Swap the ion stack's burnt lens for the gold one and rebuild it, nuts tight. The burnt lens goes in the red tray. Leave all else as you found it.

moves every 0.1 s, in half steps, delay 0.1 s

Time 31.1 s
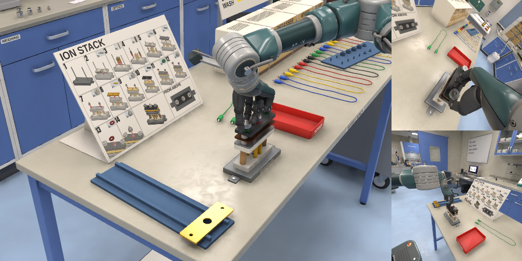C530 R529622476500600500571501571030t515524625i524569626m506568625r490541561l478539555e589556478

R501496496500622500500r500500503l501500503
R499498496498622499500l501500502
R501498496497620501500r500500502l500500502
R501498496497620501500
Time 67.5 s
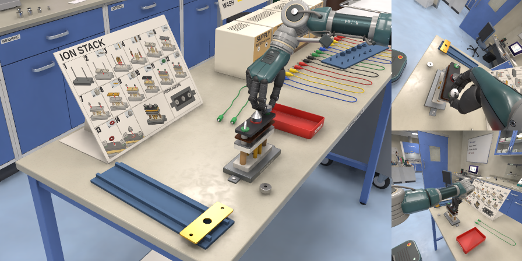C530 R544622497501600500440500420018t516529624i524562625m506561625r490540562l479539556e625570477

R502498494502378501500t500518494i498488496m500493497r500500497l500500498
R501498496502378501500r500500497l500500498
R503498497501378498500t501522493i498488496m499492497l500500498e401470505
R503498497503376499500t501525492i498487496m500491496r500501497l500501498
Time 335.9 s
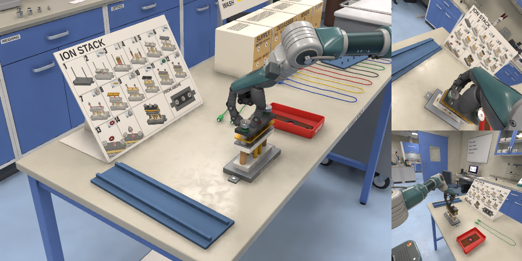C530 R529621476500600500424500565020t515528624i524561626m506563625r490540565l479539558e629573475

R503500499498610499500t501513497i499494498m500491497r500500497
R503500499498616499500t501513496i498493497r500500497l501501497
R503500497500620500500r500500497
R503500497501622498500t501514496i499494498r500500497l500500498
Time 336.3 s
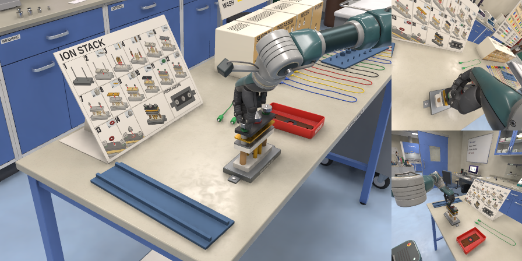C530 R529621476499600499497501600019t516528624i524561625m507562625r490540561l479540555e608562480

R503498497499622497500r500500497l500500498e392468495
R503500497498622499500e407464488
R503498497500622500500e423466484
R503498497500622500500t500514496r499501498l500501499e437478485
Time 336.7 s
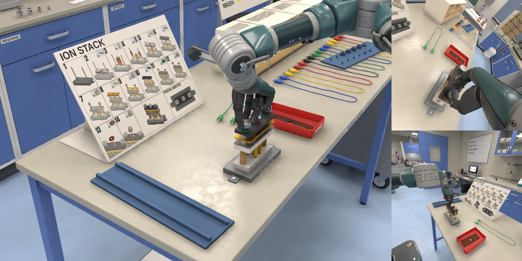C530 R529621476499600500576501565019t516528624i524560625m507562625r491540558l479540553e588555478

R501498496500624500500e458486488
R502498494498624499500
R502498494497622501500r500502499l500501499e493512502
R501498496499620502500
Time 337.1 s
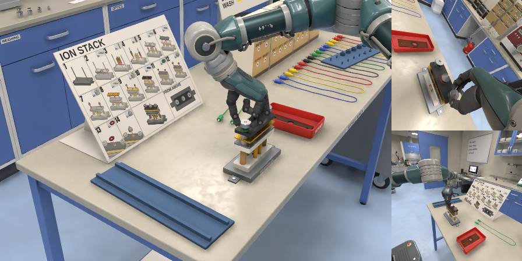C530 R529621476500600500598500480019t515528624i524560625m507562626r490541557l478541552e582555476

R499498496500622500500
R499498496497622501500
R499498496499622502500
R499498496499622502500m499491496r500501499
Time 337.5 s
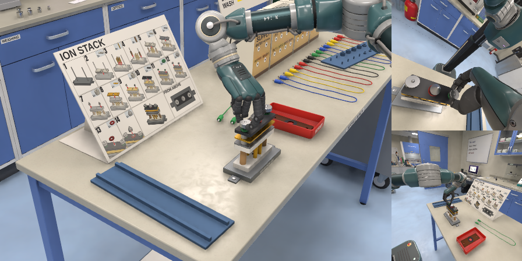C530 R529621475500600500546500411019t515528624i524560625m507562626r490542556l478542551e592559479

R499498496500622500500
R499498497499622502500t501513497i499495499
R499498497499620502500t501511498i499496499m500492497
R501498498499618502500
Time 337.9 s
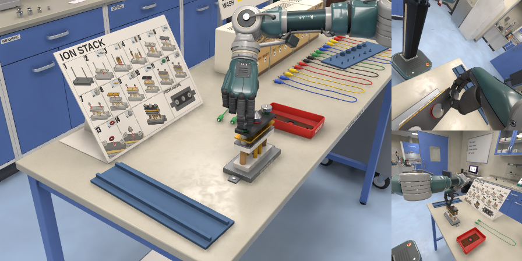C530 R529621475501600500459501409019t515528624i524561625m506562625r490543556l478542551e613565479

R501498498500614500500t501513497
R501498498499606502500t501515496i498494498m499491496
R501498498499598502500t501514496
R501498498499588502500
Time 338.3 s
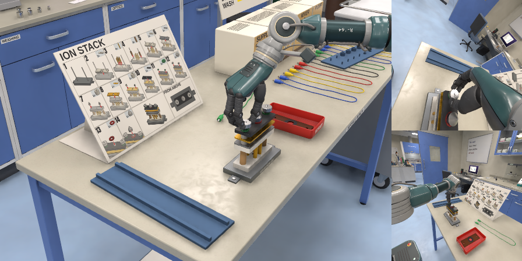C530 R529621476500600500407500464019t515528624i524561625m506562626r490543556l478542551e630574475

R501498498499558502500i499494498
R501498498500524500500
Rt501512497i499495499
Rt501509498i499496499m500493497
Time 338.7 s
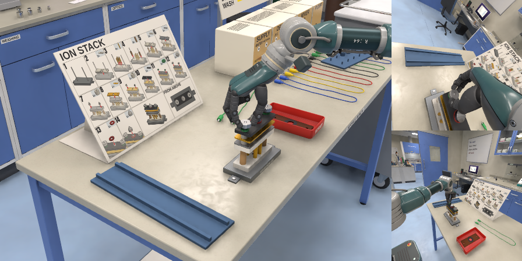C530 R529621476500600500401500489019t516528624i524561625m506562625r490543556l478542551e634576474

Rt500508498i500497499m500494498
R501498496500496500500t500503499i500499499m500498499
R501498496500488500500t499500500i500500499m500501500
R501498496500460500500t500499500i500501500m500501500
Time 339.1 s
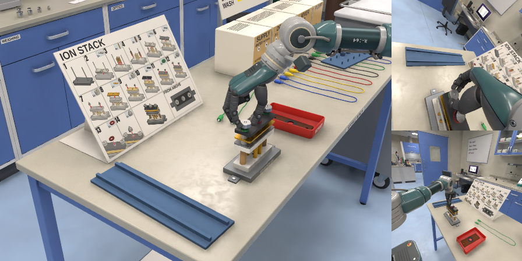C530 R529621476500600499401500486021t516527624i524562625m506563626r490543556l478542551e633575474

R501498496502428501500t500498500i500502500m500502500
R501500496503406499500t500498500i500502500m500502500
R501500496501392498500t500496500i499506500m500506500r500500501l500500501
R501500496500382500500t499498500i499506500r500498504l500500503
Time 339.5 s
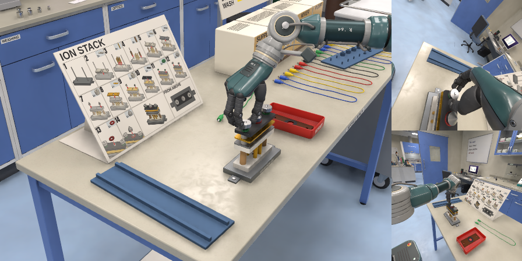C530 R529621476501600500429501430027t516524625i524566625m506566626r490543556l478542551e622570478

R501498496500378500500t499500500i500504500r500499503l500499503
R501498496502378501500r500498506l501498505e389468511
R501498496502378501500l500499503
R503500497503378499500r500500504l500500503e398470495
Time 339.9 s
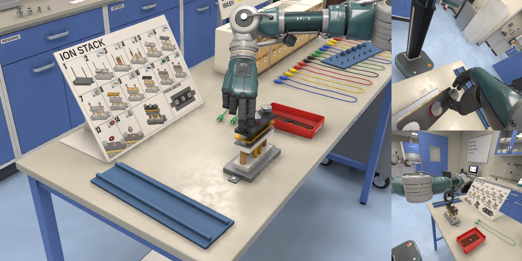C530 R529621475499600500509500400031t515524625i524570625m506570626r490540562l478540556e601564480

R505502497503378497500r500500502l500500502
R504498499503378497500r500500502
R504500499503378499500r500500502
R503500499503376499500l501500501e458478488
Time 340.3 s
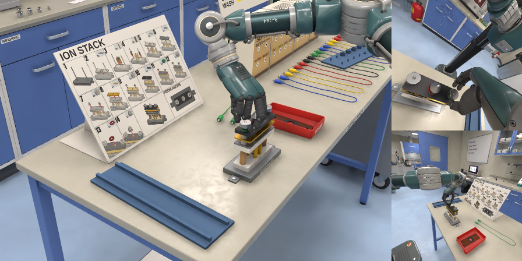C530 R529621475499600499583500445031t515524625i524570625m506570626r490540565l478540558e585560478

R502500501504376499500r500500501
R502498501504378499500e491466490
R502498501504378499500l500499501e509462492
R502498501504378499500
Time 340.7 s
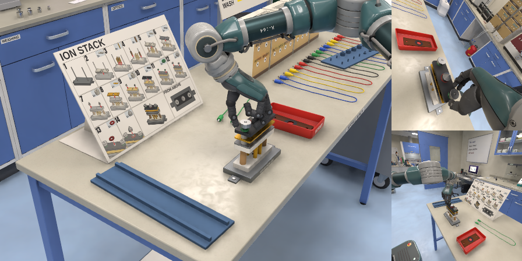C530 R529621476500600499595501531031t515524625i524570625m506570626r490540566l479539559e583553476

R501498498502378501500
R501498498502380501500
R501498498502380501500
R501500498502378501500
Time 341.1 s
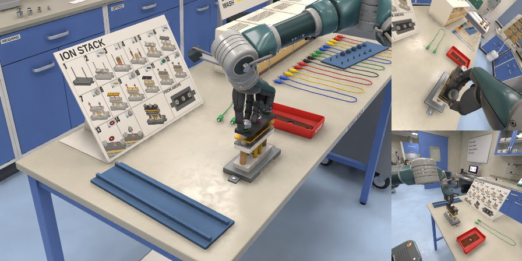C530 R529621476500600499536501593031t515524625i524570625m506569626r490540566l479539560e596554478

R499500496502378501500
R499498496502380501500e623576497
R499498496501384503500
R501498498501390503500
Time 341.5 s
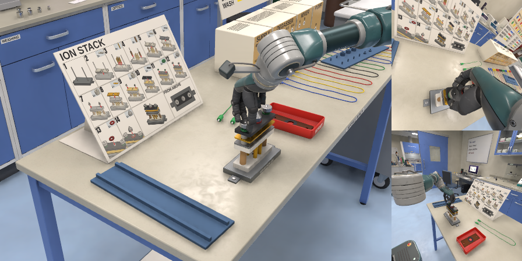C530 R529622476501600499451501587031t515524625i524570625m506570626r490540566l479539560e621567478

R499498497501398503500
R499498497501404503500
R501498498501426503500
R500496500499464504500
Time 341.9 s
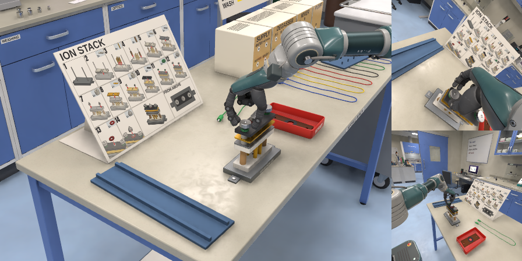C530 R529621476501600501407501538031t515524625i524570625m506570626r490540566l479539560e634575474

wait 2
R501500496500500500500
hold
Rt500506500i500496500m500494500
R501498498
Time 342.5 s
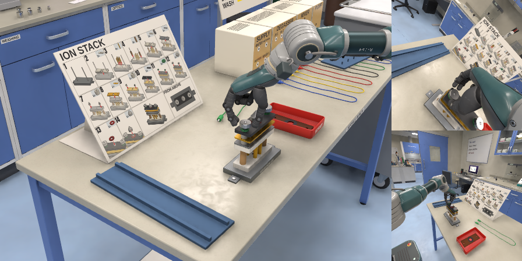C530 R529621476500600500406500534030t515524625i524569625m506569626r490540566l479539560e634576473

Rt500506500i500495500m500494499
Rt500500499i500495500m500494499
Ri500495500m500494499
Ri500495500m500500499
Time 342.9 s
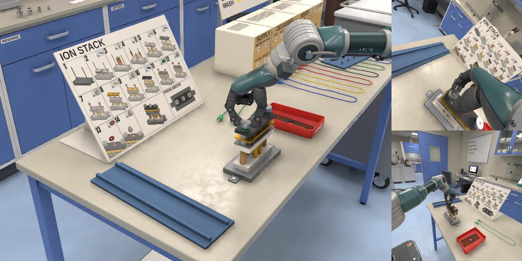C530 R529621476500600500406500534022t515526625i524563625m506562626r490540566l479539560e634575473

R501500496500520500500t501508499i500499500m500499499r500500499l500500499
R503500497500558500500t501515497i499498498m500497498r500500497l500500498
R503500497500586500500m500496498l501500497
R501500498500600500500t502512497i499495498m500494498r500500497l501501497
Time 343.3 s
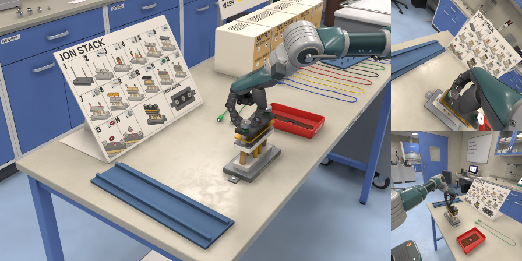C530 R529621476500600500418500558020t514529624i524563625m506563625r490540564l479539558e630573475

R501500498498608499500t502513497i499493499m499493498r500500497
R501500498498614499500t502514496i499493498m499492497r500500497l501500498e390444520
R501500498501620498500r500500497l500500498
R503498499501624498500m500493498r500500497l500500498e377450503
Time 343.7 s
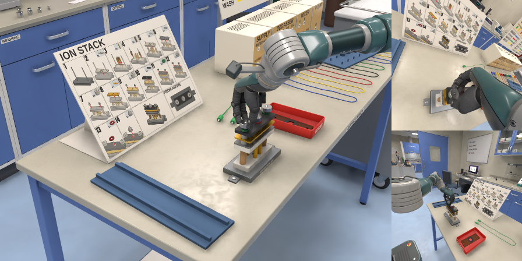C530 R529621476499600499484501599019t514528624i524562625m506561625r490540561l479539555e608563479

R501500498499624497500m500494498l500500498
R503500499499622497500t503515496r499501498l500501498e404474491
R503500497499622497500e421464484
R503498497499624497500
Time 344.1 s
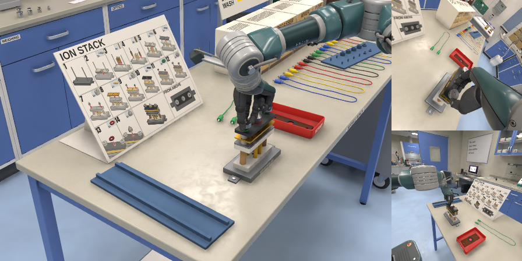C530 R529622476499600500566501575019t514528624i524562625m506561625r490541558l479540552e588555478

R503498497498626499500r500501499l500501499
R501500496498624499500e475512498
R501498496498624499500
R501498496498624499500r500501499
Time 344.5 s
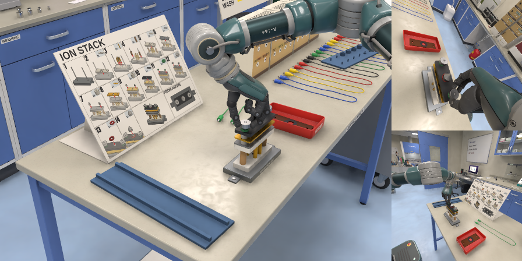C530 R529622476500600500600500494019t515528624i524562625m506561625r490542557l478541551e582557477

R501498496497624501500e527514509
R501498496497624501500
R501498496497624501500
R501498496497624501500
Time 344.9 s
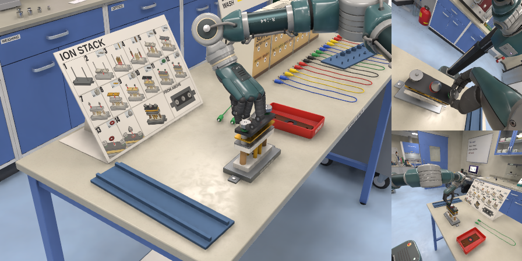C530 R529622475500600501558500418019t515528624i524562625m506561625r490542556l478541551e591560479

R501498496497624501500
R501498496497624501500
R501498496499624502500
R501498496499620502500
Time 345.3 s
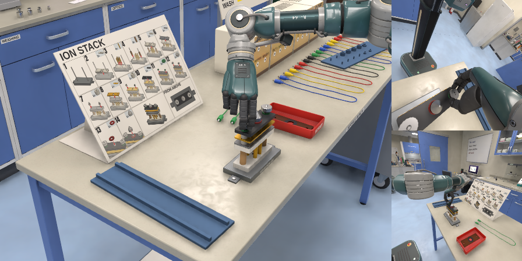C530 R529622476501600501472501404019t514528624i524562625m506561625r490542556l478541551e612566479

R501498496497616501500
R501498498497608503500
R501498496499600504500
R499498496499592502500
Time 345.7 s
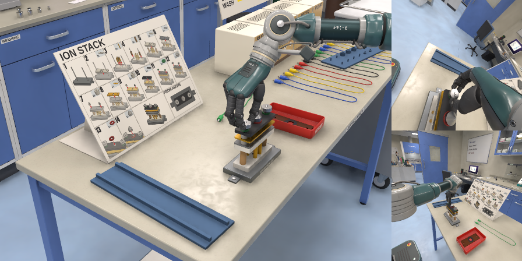C530 R529622476501600500411501454019t514529624i524563625m506562625r490542556l478541551e630574475

R499496496499562502500
R499496496499526502500
Rt504514496m500492496
hold
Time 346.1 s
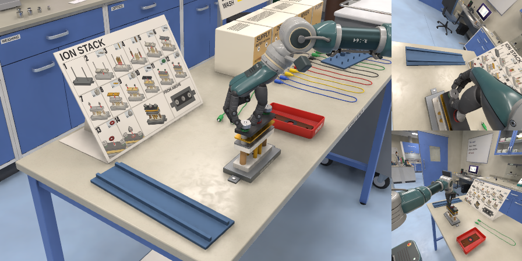C530 R529622476500600499401500489019t514529624i524563625m506562625r490542556l478541551e634575474

Rt503512497i499495499m500494498
R499498496502498501500t501505499i499498499m500498499
R499498496502492501500t499500500i500501500m500501500
R500498494500464500500t499499500m500501500
